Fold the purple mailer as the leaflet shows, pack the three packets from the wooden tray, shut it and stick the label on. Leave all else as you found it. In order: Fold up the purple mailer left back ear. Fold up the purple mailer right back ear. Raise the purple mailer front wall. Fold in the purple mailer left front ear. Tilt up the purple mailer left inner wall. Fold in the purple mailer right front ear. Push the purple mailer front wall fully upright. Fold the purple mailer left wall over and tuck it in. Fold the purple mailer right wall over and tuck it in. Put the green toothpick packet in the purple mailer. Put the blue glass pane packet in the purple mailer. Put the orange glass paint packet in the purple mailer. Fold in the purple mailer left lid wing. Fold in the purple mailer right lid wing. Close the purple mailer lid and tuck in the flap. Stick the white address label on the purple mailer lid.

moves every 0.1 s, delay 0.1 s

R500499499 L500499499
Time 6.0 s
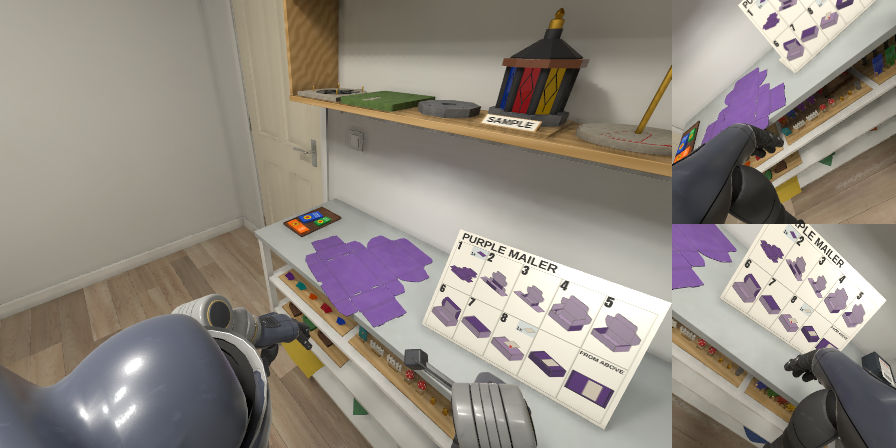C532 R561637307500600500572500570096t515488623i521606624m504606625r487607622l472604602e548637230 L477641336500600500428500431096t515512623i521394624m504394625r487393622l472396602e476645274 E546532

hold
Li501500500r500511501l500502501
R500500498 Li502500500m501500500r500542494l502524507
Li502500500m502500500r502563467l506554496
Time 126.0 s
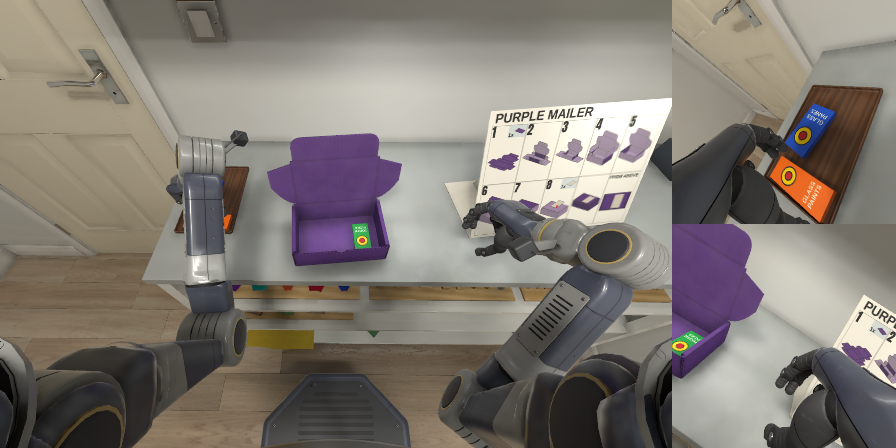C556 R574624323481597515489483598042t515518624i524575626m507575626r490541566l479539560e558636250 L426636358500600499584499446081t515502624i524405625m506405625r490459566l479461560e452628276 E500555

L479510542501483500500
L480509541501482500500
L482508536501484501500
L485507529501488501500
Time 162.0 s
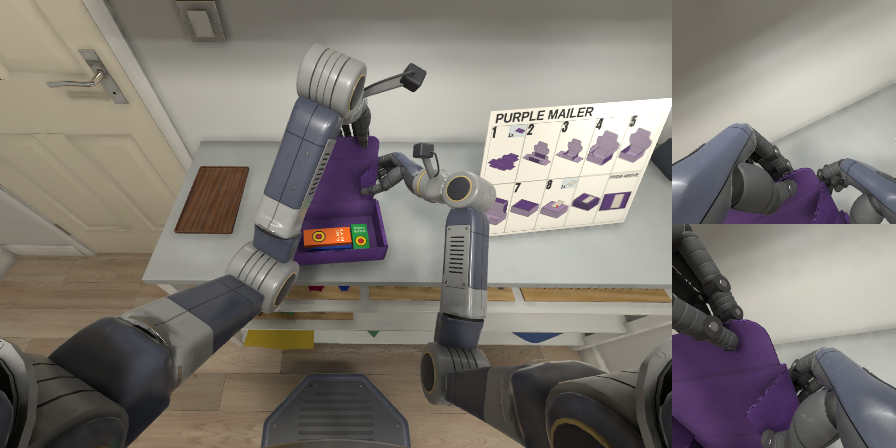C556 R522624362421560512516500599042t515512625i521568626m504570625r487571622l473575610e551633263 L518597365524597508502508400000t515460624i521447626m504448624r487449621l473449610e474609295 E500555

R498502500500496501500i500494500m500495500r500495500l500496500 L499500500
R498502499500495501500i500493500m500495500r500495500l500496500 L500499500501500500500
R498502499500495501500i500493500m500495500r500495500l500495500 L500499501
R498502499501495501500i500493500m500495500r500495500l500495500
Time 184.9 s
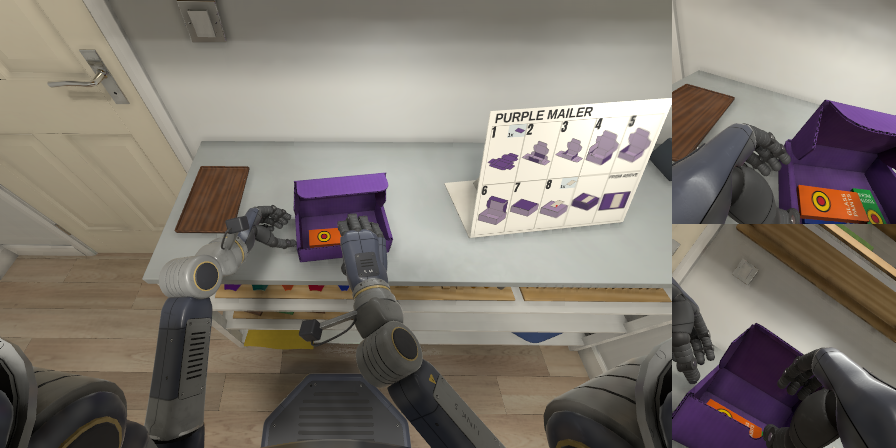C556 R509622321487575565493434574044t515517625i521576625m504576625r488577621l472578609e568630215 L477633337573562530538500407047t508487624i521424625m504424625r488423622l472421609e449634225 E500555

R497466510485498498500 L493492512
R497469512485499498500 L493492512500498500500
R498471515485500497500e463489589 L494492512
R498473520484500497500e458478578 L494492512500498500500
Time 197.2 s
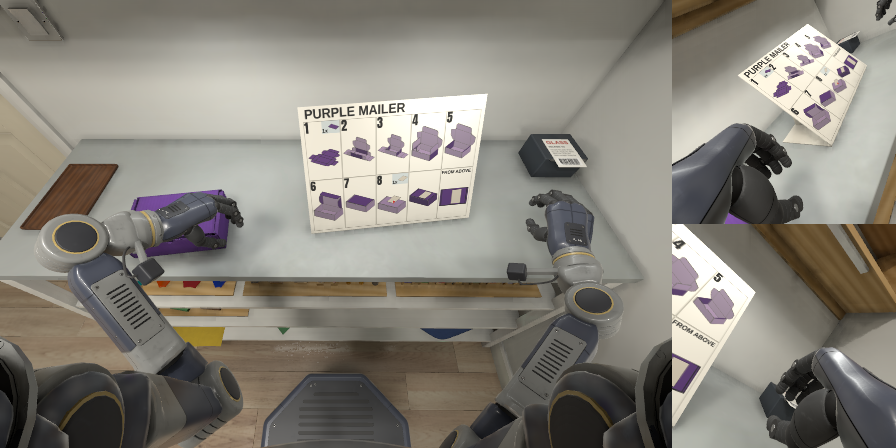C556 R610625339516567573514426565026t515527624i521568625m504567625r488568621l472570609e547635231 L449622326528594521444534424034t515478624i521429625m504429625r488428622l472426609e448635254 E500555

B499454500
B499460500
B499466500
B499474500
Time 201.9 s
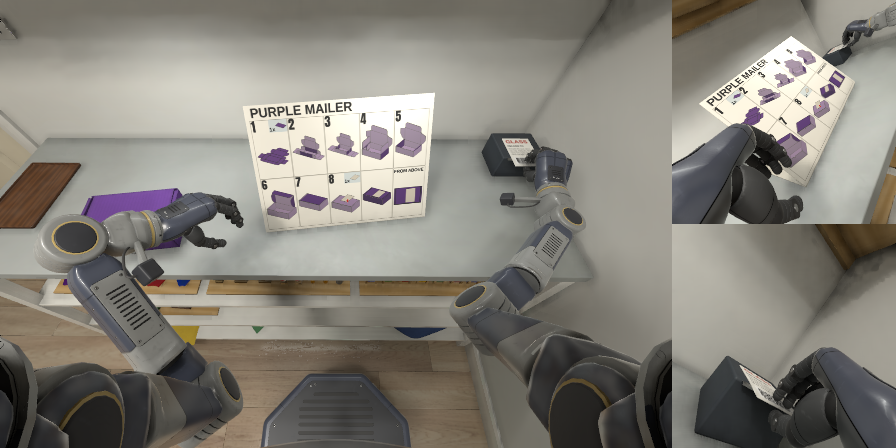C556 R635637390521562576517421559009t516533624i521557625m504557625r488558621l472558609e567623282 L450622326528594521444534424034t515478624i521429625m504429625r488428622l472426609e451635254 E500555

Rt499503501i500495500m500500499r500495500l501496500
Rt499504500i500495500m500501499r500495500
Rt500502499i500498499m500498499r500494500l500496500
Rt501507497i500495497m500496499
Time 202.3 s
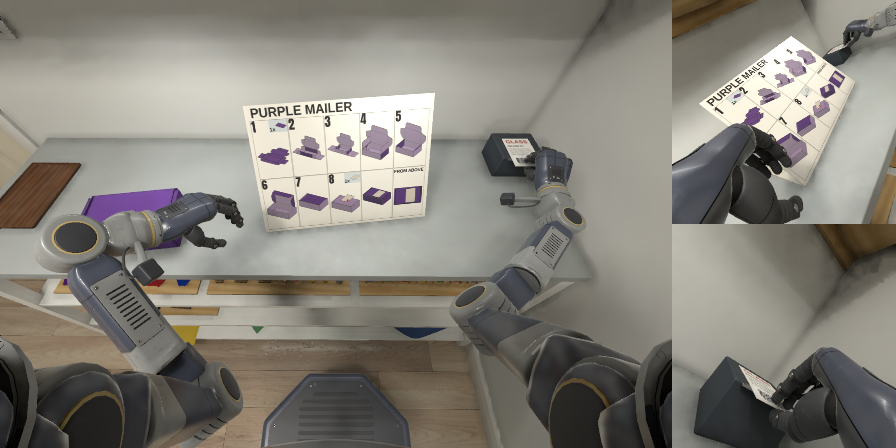C556 R635637390522562576517421559005t515535625i521554627m504556625r488552622l473553609e567623283 L450622326528594521444534424034t515478624i521429625m504429625r488428622l472426609e451635254 E500555

Rt502512496i499493497m500494499r500497499
Rt502514495i499493497
Rl500499500
Rm501495498
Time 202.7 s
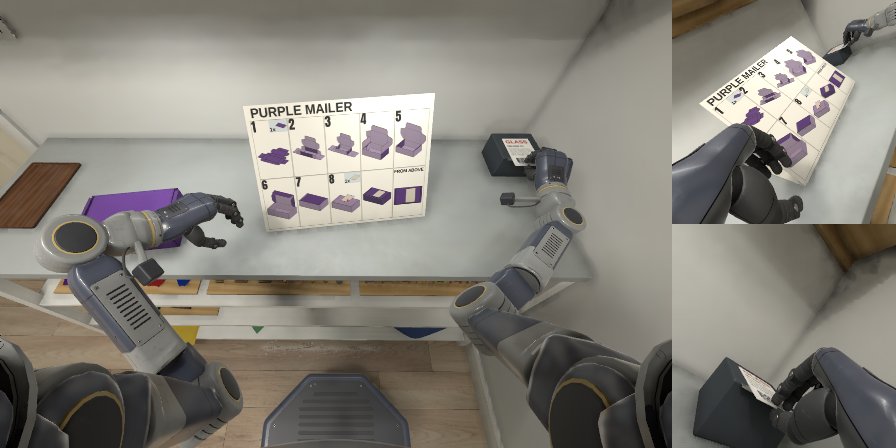C556 R635637390522561576516421559002t515536624i520552625m503554625r487550622l473550609e567623283 L450622326528594521444534424034t515478624i521429625m504429625r488428622l472426609e452635254 E500555

hold
R500501499
R500492499500500501500
R499482497
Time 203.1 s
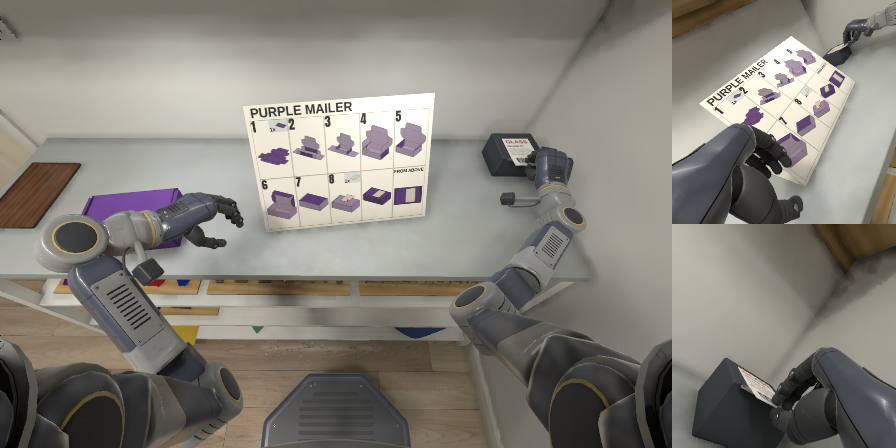C556 R635636390522561576516421559000t515537623i520552625m504554625r487551622l472550609e567623283 L450622326528594521444534424034t515478624i521429625m504429625r488428622l472426609e451635254 E500555

R497476489r501496498
R495475480t501509497
R493476476i500494498r500499500
R493477476r500501501
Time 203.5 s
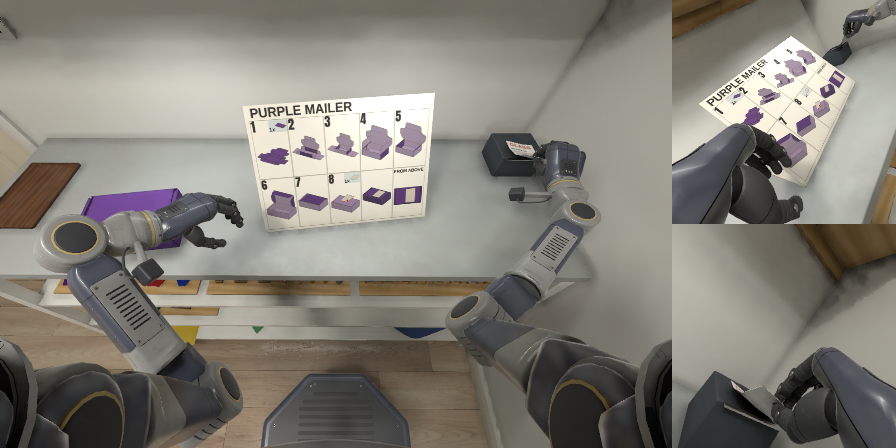C556 R633626384522561576517421559000t516540623i520551625m504551625r488547620l472550609e565625279 L450622326528594521444534424034t515478624i521429625m504429625r488428622l472426609e451635254 E500555

R493480478m500496499
R494484481
R497490489
R499496496
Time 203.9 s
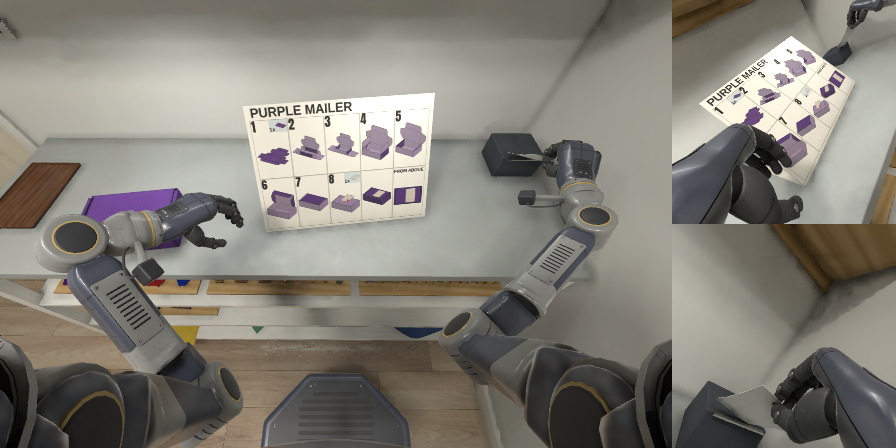C556 R631619376522561576517421559000t516540623i521551625m504551625r488548621l472550609e562629273 L450622326528594521444534424034t515478624i521429625m504429625r488428622l472426609e451635254 E500555

hold
hold
R494495487498499500500
R486490473497498501500
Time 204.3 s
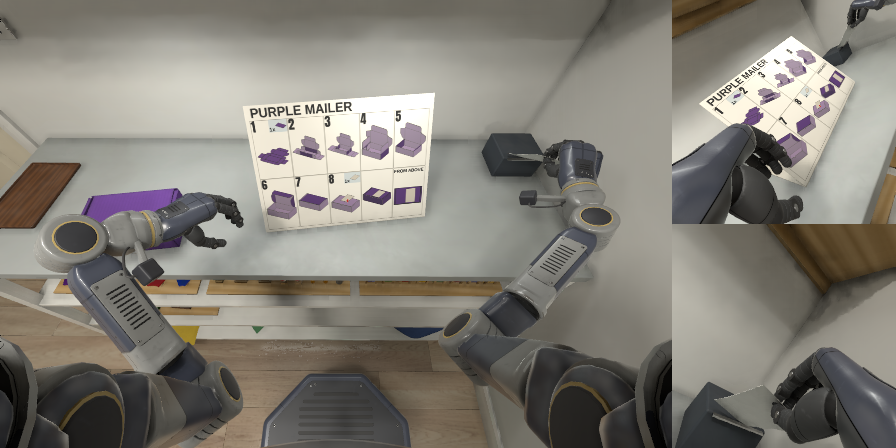C556 R630619375521562576517421559000t516540623i521551625m504551625r488548621l472550609e562629273 L450622326528594521444534424034t515478624i521429625m504429625r488428622l472426609e451635254 E500555

R481486464496497501500
R479485460495496501500t500509497m500496497l500499500
R477485458495496501500
R476485458495496502500
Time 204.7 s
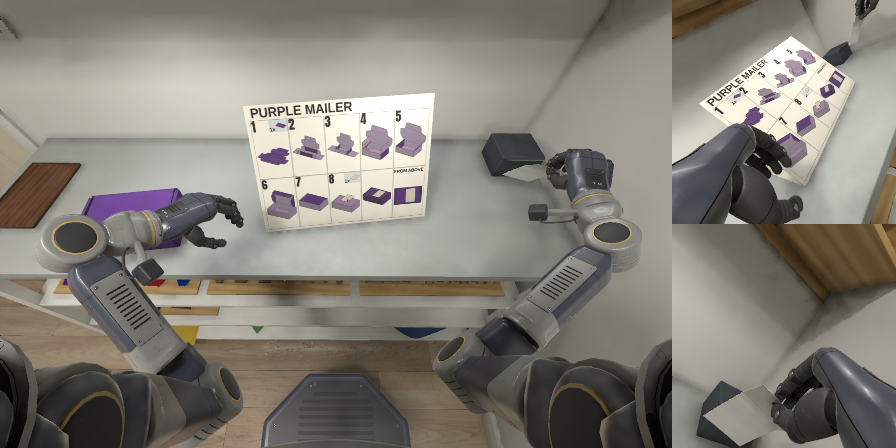C556 R622613359517567572515426565000t516540623i521551625m504550624r488548621l472549609e559633264 L450622326528594521444534424034t515478624i521429625m504429625r488428622l472426609e451635254 E500555

R472487461495496502500
R467489465495496501500
R459492473496496501500
R454496479497496501500
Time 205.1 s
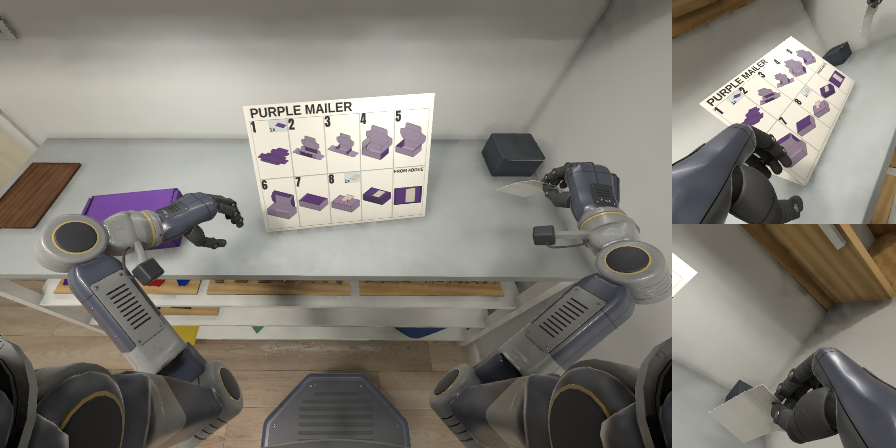C556 R609608343513572568513431571000t516540623i521551625m504550624r488548621l472549609e555636252 L450622326528594521444534424034t515478624i521429625m504429625r488428622l472426609e451635254 E500555

R453498482498496500500
R453498484498496500500
R453498484498497501500
R452498484498497501500
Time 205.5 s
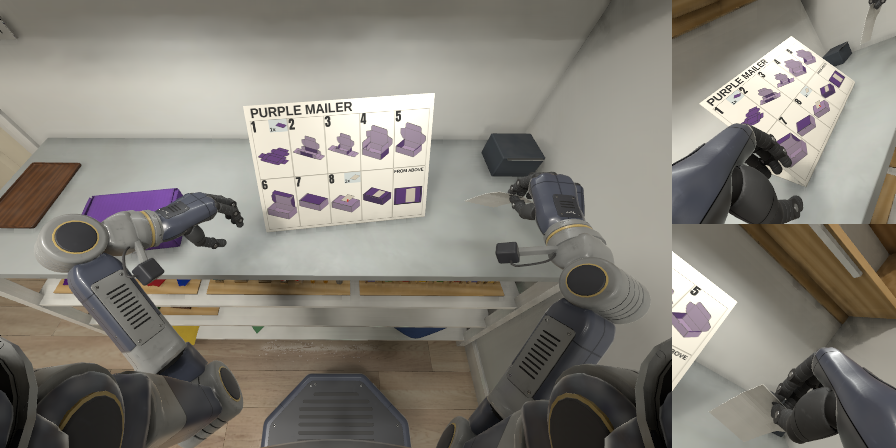C556 R588607336509574566510433574000t516540623i521551625m504550624r488548621l472549609e552636234 L450622326528594521444534424034t515478624i521429625m504429625r488428622l472426609e452635254 E500555

R451498487498496500500
R451499490
R452502495501499500500
R451503500503500500500
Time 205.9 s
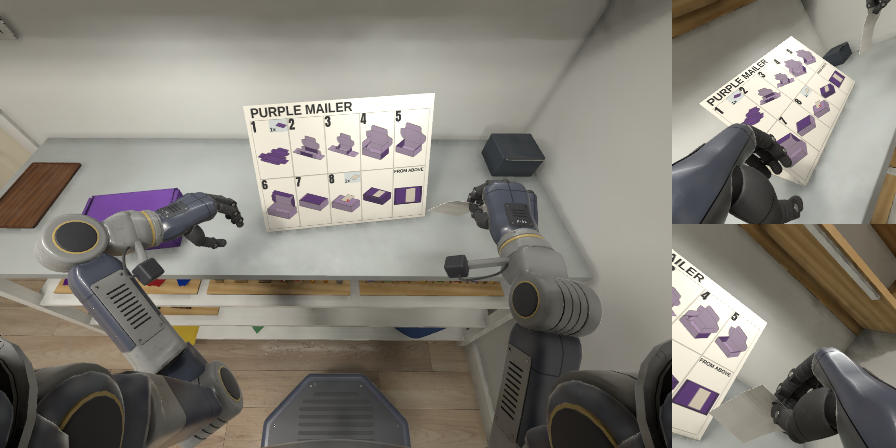C556 R566607331506576565507435575000t516540623i521551625m504550624r488548621l472549609e554632218 L450622326528594521444534424034t515478624i521429625m504429625r488428622l472426609e452635254 E500555

R450503504505501500500
R450503505505501500500
R450503506505501500500
R450502506505501499500
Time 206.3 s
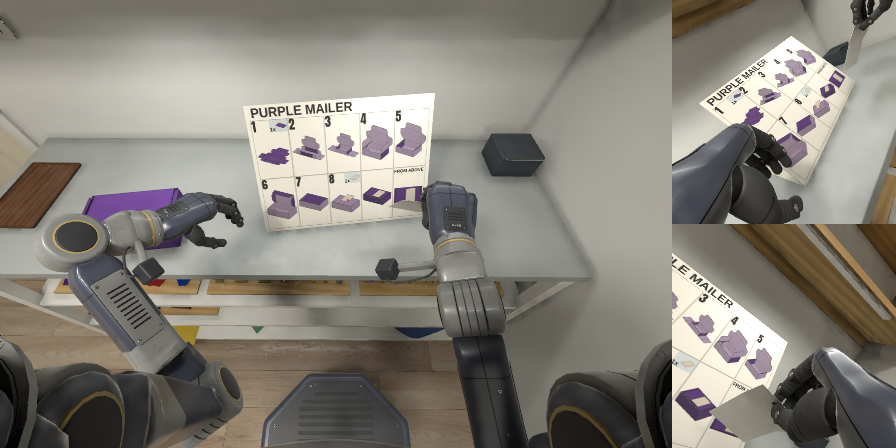C556 R544608333507572570508430571000t516540623i521551625m504550624r488548621l472549609e557631214 L450622327528594521444534424034t515478624i521429625m504429625r488428622l472426609e452635254 E500555

R450502505505501499500
R452502505505501500500
R458502505505501500500
R466501504
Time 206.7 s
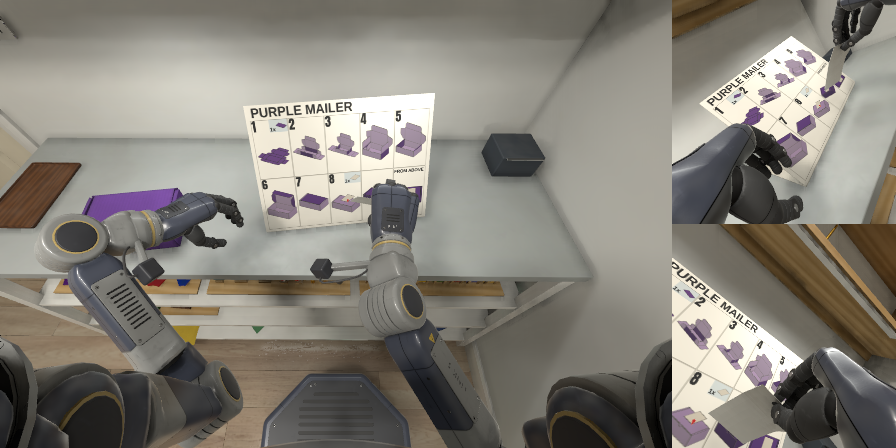C556 R523609336509566575509425565000t516540623i521551625m504550624r488548621l472549609e560635226 L450622326528594521444534424034t515478624i521429625m504429625r488428622l472426609e452635254 E500555

R481500501502500500500
hold
R501500499
hold
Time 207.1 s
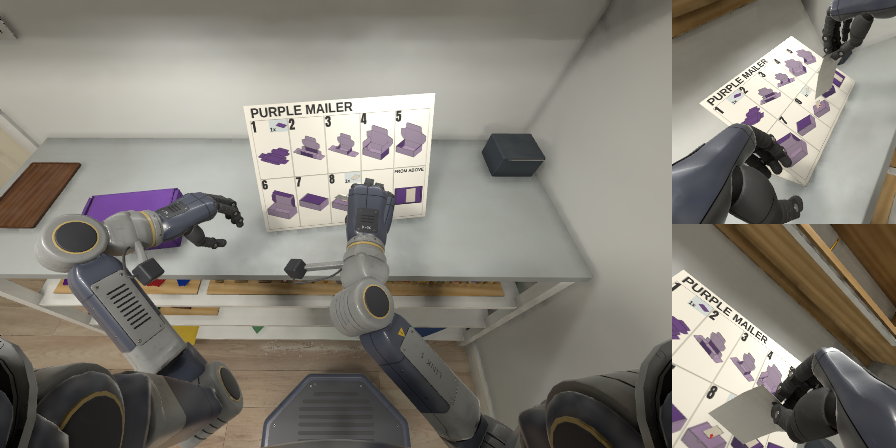C556 R516609337510564576509423563000t516540623i521551625m504550624r488548621l472549609e560636235 L450622326528594521444534424034t515478624i521429625m504429625r488428622l472426609e452635254 E500555

hold
hold
R501500499
R501500499
hold
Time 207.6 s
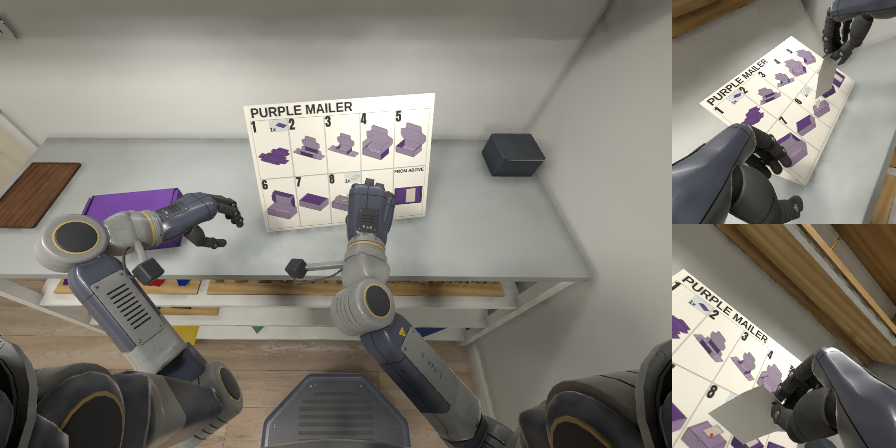C556 R516610337510564576509423563000t516540623i521551625m504550624r488548621l472549609e560636235 L450622326528594521444534424034t515478624i521429625m504429625r488428622l472426609e452635254 E500555

hold
B500502500
B500507500
B499514500
Rt499508498i499493498m501496498 B499522500
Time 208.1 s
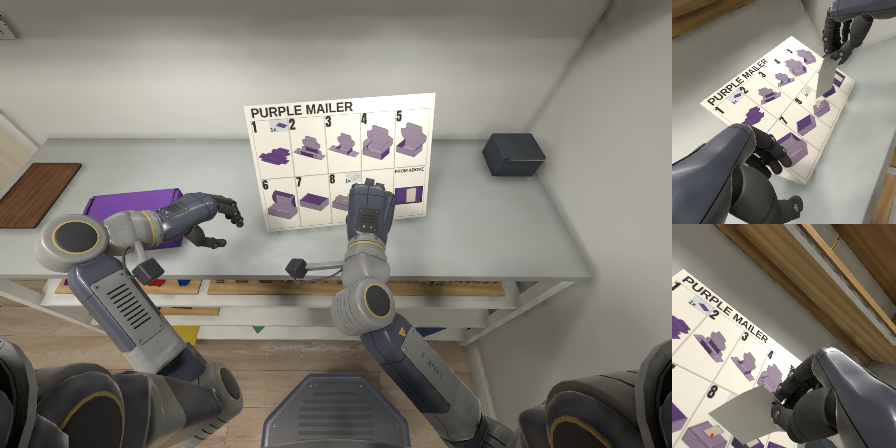C556 R516610337509564576509423563000t516540623i521551625m504550624r488548621l472549609e559636234 L449622326528594521444534424034t515478624i521429625m504429625r488428622l472426609e451635254 E500555

B499529500
R498499499500501499500 L497500499 B499535500
Rt500510497i500492497m500495498 B498541500
R499500499 B498548500
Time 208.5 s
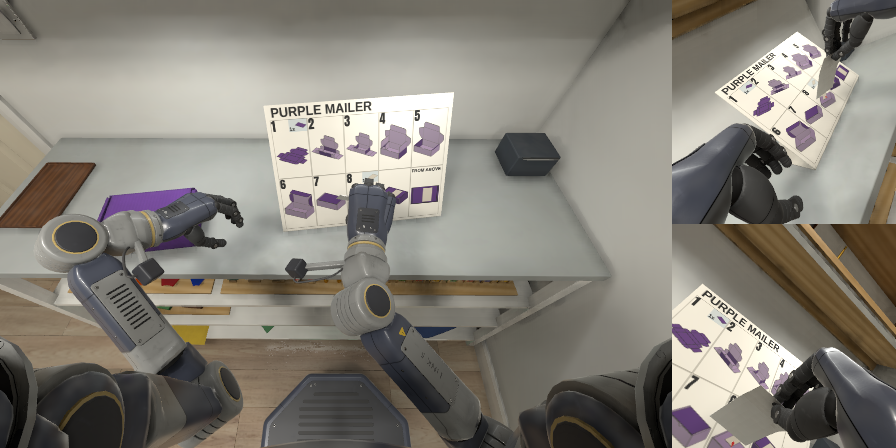C556 R516610337510564576509423563000t515539624i520551625m504550624r488548621l472549609e560636235 L449622326528594521444534424034t515478624i521429625m504429625r488428622l472426609e451635254 E500555

B498553500
B497557500
B497561500
B497564500
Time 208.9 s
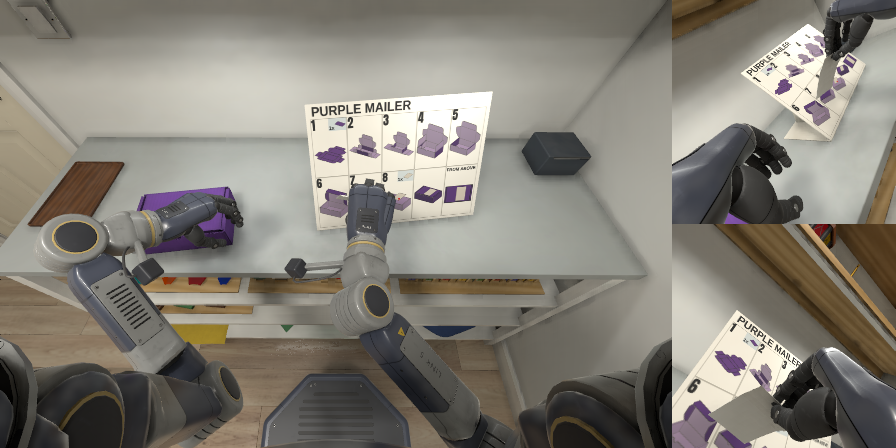C556 R516610337510564576509423563000t515539624i521550625m504550625r488548621l472549609e560636235 L450622326528594521444534424034t515478624i521429625m504429625r488428622l472426609e451635254 E500555

B497566501
B497568501
B497569500
B497568500
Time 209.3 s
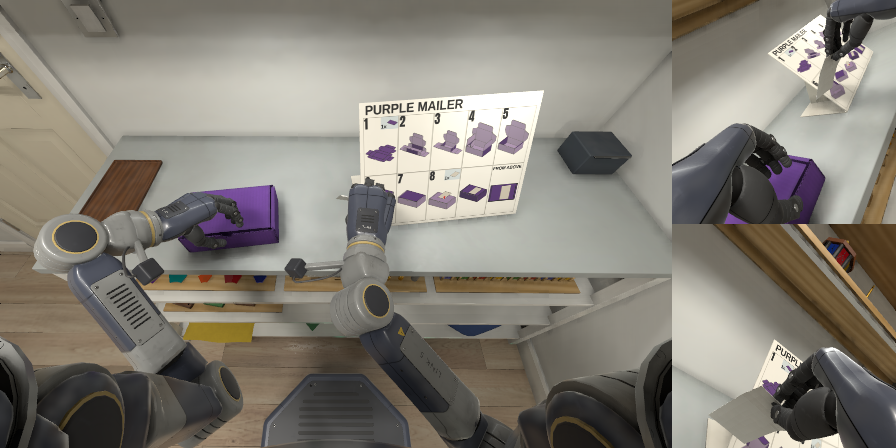C556 R516610337510564576509423563000t515539624i521550625m504550625r488548621l472549609e560636235 L450622326528594521444534424034t515478624i521429625m504429625r488428622l472426609e451635254 E500555

B497567500
B498566500
B498564500
B498560500
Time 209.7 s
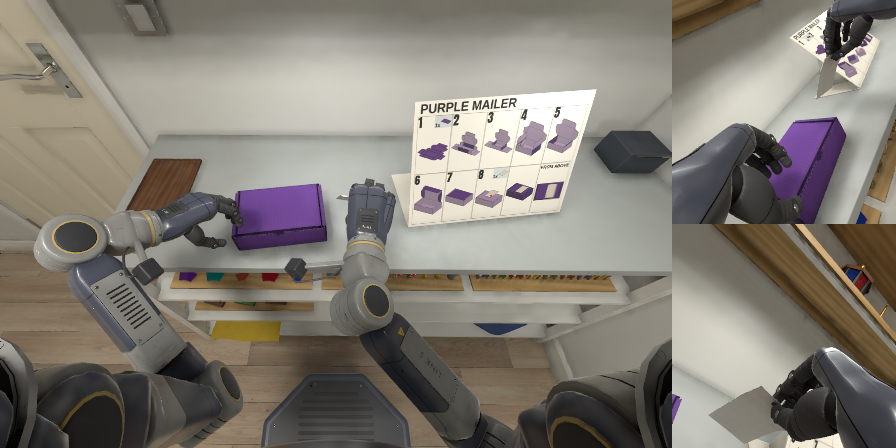C556 R516610337511564576509423563000t515539624i521550625m504550625r488548621l472549609e560636235 L450622326529594521444534424034t515478624i521429625m504429625r488428622l472426609e452635254 E500555

B497556500
B498551500
B498546500
B498540500
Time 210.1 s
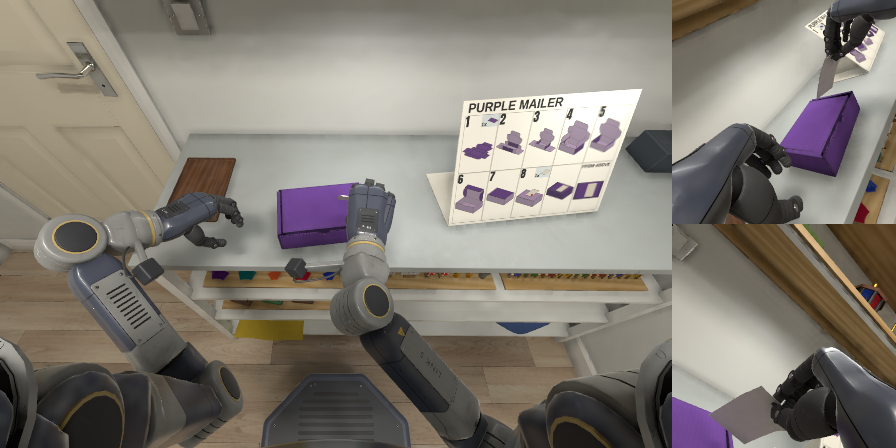C556 R516610337511564576509423563000t515539624i521550625m504550625r488548621l472549609e561636235 L450622326529593521444534424034t515478624i521429625m504429625r488428622l472426609e452635254 E500555

B498534500
B499527500
B499520500
B500512500
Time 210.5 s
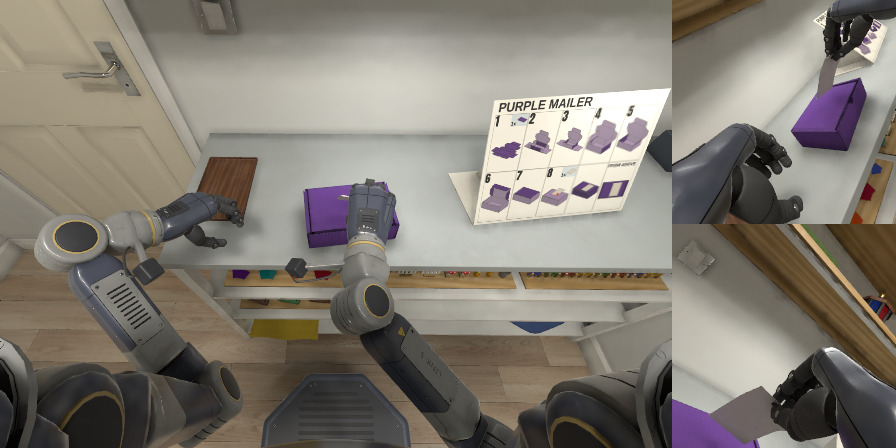C556 R517610337511564576509423563000t515539624i521550625m504550625r488548621l472549609e561636235 L450622326529593521444534424034t515478624i521429625m504429625r488428622l472426609e453635254 E500555

B500505500
hold
hold
hold
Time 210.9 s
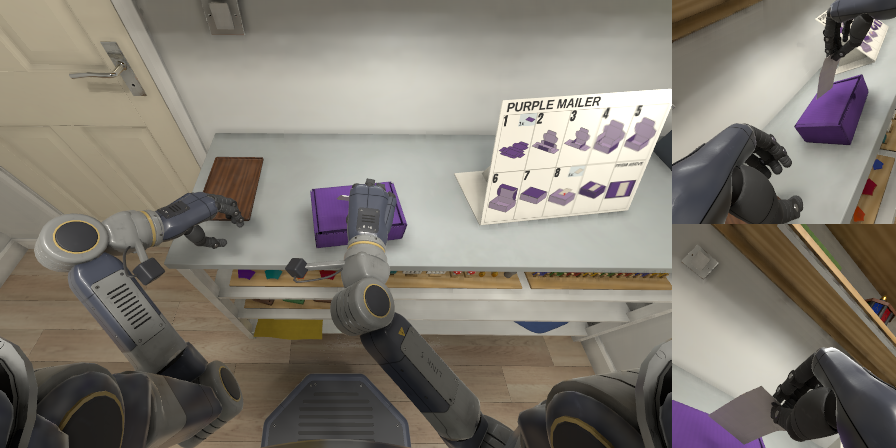C556 R517610337511564576509423563000t515539624i521550625m504550625r488548621l472549609e560636235 L450622326529594521444534424034t515478624i521429625m504429625r488428622l472426609e452635254 E500555

hold
hold
hold
hold
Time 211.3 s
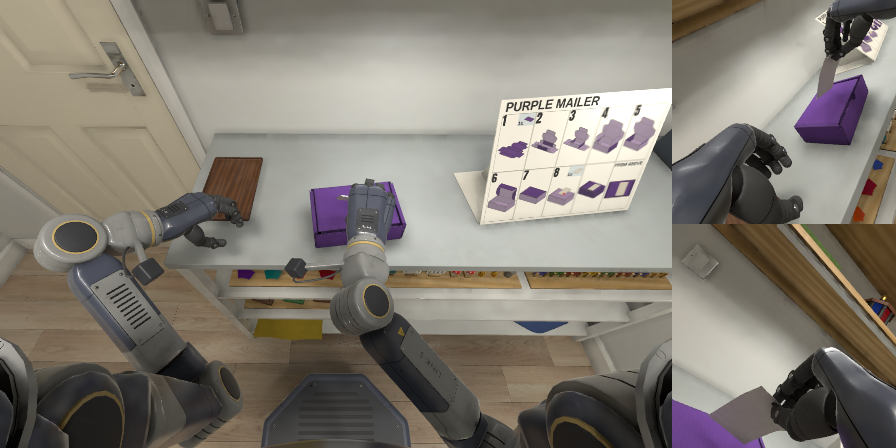C556 R516610337510564576509423563000t515539624i521550625m504550625r488548621l472549609e560636235 L450622326529594521444534424034t515478624i521429625m504429625r488428622l472426609e452635254 E500555

R501502503503499499500 L509499509499503502500
R501505507506497497500 L518499520499506505500
R502506509508497496500 L523499526498508506500
R501507509508497496500 L525499529498509507500
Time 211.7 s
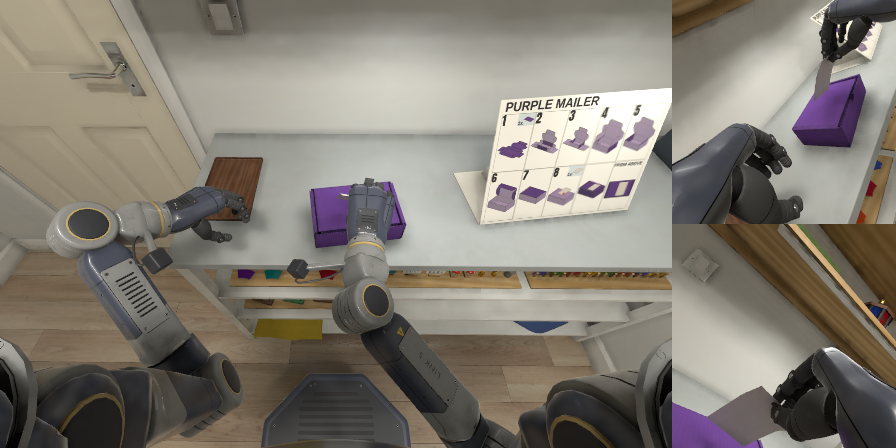C556 R516611339510560579506420560000t515539624i521550625m504550625r488548621l472549609e560636233 L453622331526595519440531427034t515478624i521429625m504429625r488428622l472426609e452635259 E500555

R501507509508497496500 L527499530498510507500
R501507508507496496500 L527499530498510507500
R501506508507496496500 L526499530499509507500
R501506508508497496500 L527499529499509507500
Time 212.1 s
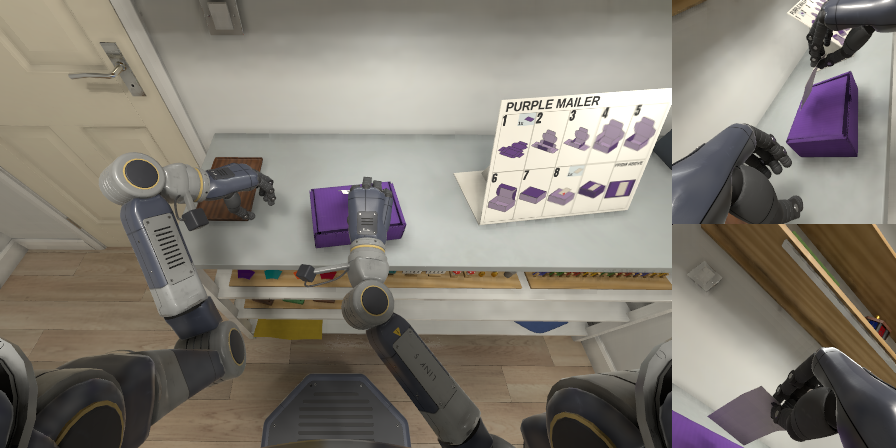C556 R517613344510550586497414551000t515539624i521550625m504550624r488548621l472549609e560635228 L464623344518598511426521436034t515478624i521429625m504429625r488428622l472426609e452630272 E500555

R501507509508497496500 L529501526498509507500
R501508508507496496500 L531502524497509507500
R500509507506497497500 L533503523497509507500
R500511507505498499500 L533503521497509506500
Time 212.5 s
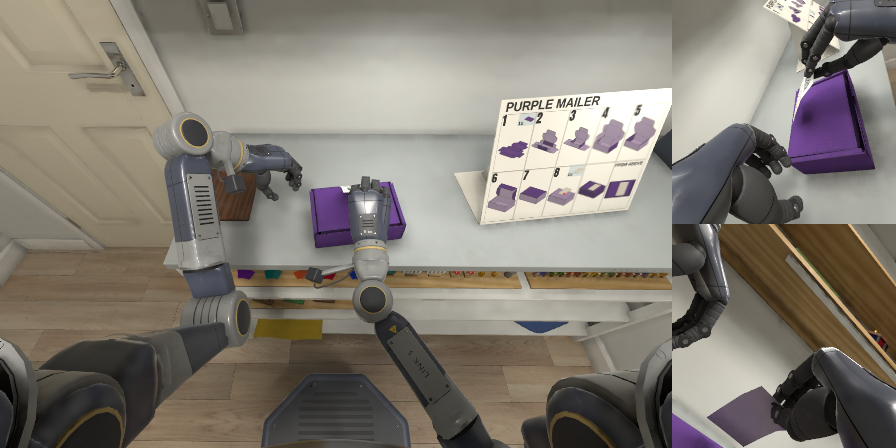C556 R517616348508540591489409540000t515539624i521550625m504550624r488548621l472549609e559635227 L477623356509599505416510446034t515478624i521429625m504429625r488428622l472426609e454624284 E500555

R500511506504499500500 L529503517498508505500
R500511503503500500500 L524502513499507504500
R500510498 L520502508499505502500
R501509493 L518502504500504500500
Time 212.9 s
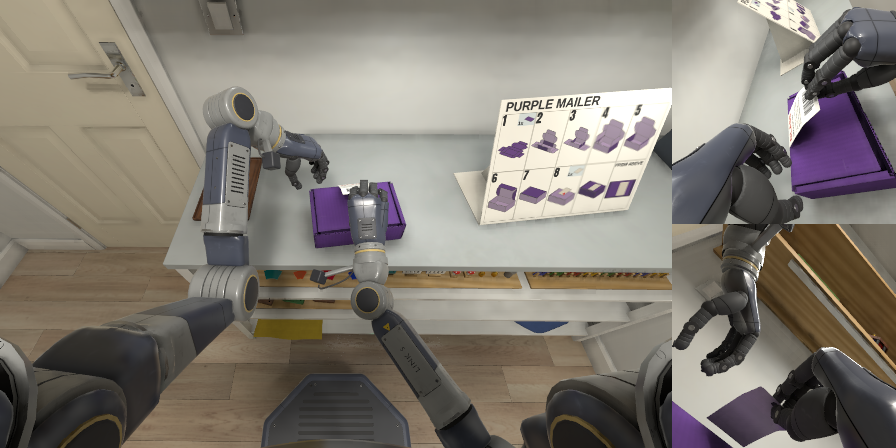C556 R517621351507534594488407535000t515539624i521550625m504550624r488548621l472549609e559635228 L489625364500600500410500457034t515478624i521429625m504429625r488428622l472426609e458616293 E500555

R501510491 L518503501501504500500
R501510492 L518503501501504500500
R501511493 L518503502500503500500
R501511493 L517503502500503500500
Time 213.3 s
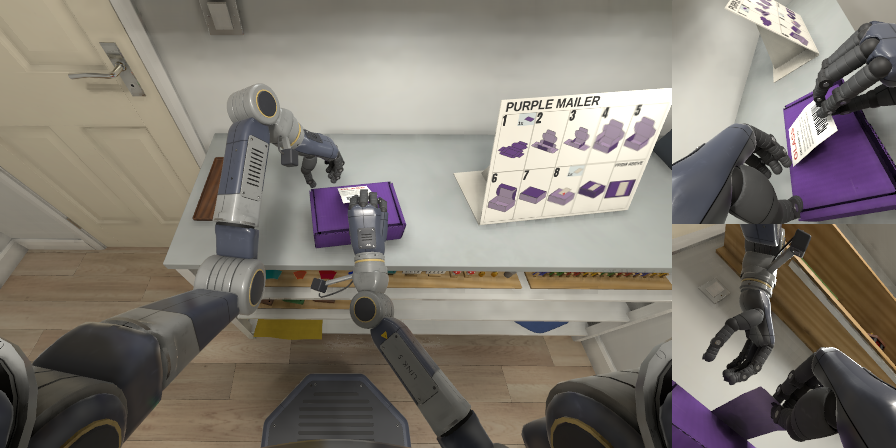C556 R517626348507534594488407534000t515539624i521550625m504550624r488548621l472549609e560634226 L497626366500600500407500463034t515478624i521429625m504429625r488428622l472426609e461614295 E500555

R501511494 L517503502500503500500
R501511494 L517503501500504499500
R501511495 L517503501501504499500
R500510497 L516502501501503500500
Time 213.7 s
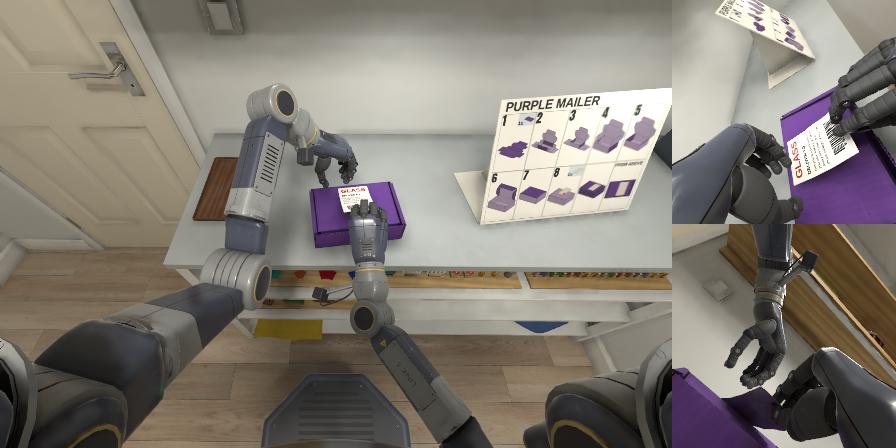C556 R517631346507534594488407534000t515539624i521550625m504550624r488548621l472549609e561634223 L505628367500600499405500468034t515478624i521429625m504429625r488428622l472426609e463612296 E500555

R500506498t501511496 L509501501
hold
hold
hold
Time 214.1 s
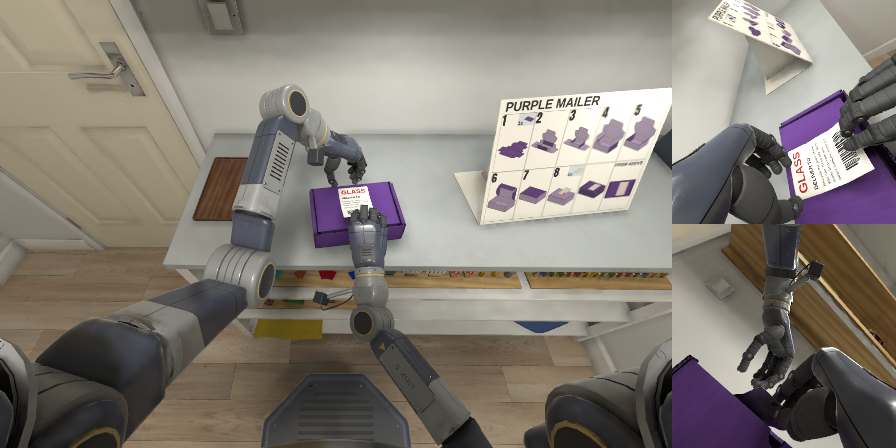C556 R517634345507534594488407534000t516539624i521550625m504550624r488548621l472549609e561634223 L509629367500600500404500470034t515478624i521429625m504429625r488428622l472426609e465611297 E500555

L500499498
hold
R499499499
hold
hold
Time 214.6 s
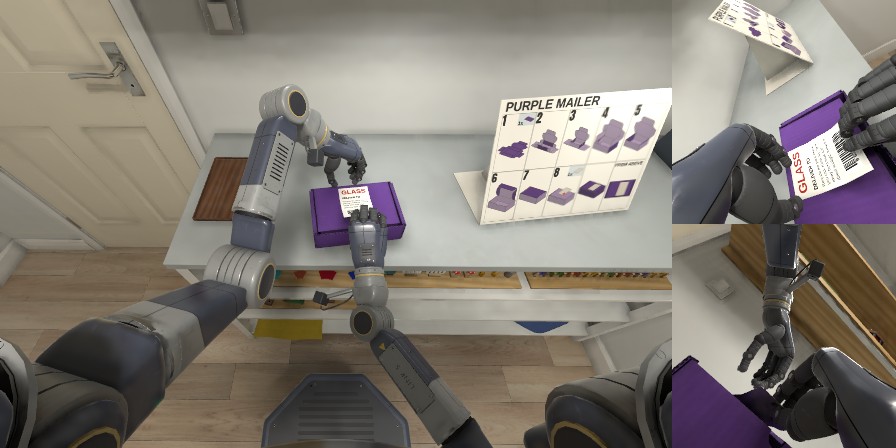C556 R517634345507534594488407534000t516539624i521550625m504550624r488548621l472549609e561634223 L509629367500600500404500470034t515478624i521429625m504429625r488428622l472426609e465611296 E500555

L506505499
L513511499
L515514499
L513514499
